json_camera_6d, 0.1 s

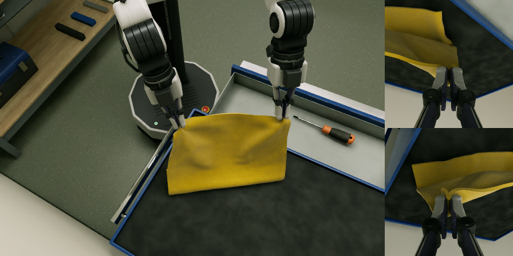R -34 -17 721, 26 68 69, 96 -26 -10, 4. L 215 -39 714, 9 80 59, 99 -12 1, 3. Camera 1766, -5 -48 -88
{"right": {"position": [-0.034, -0.017, 0.721], "rotation": [-0.115, -0.686, 0.719, 0.959, -0.265, -0.100], "gripper": 0.004}, "left": {"position": [0.215, -0.039, 0.714], "rotation": [-0.083, -0.586, 0.806, 0.992, -0.124, 0.011], "gripper": 0.003}}

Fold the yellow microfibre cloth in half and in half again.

{"right": {"position": [-0.038, -0.051, 0.688], "rotation": [-0.059, -0.687, 0.724, 0.944, -0.275, -0.183], "gripper": 0.000}, "left": {"position": [0.217, -0.064, 0.678], "rotation": [-0.043, -0.565, 0.824, 0.996, -0.084, -0.005], "gripper": 0.000}}
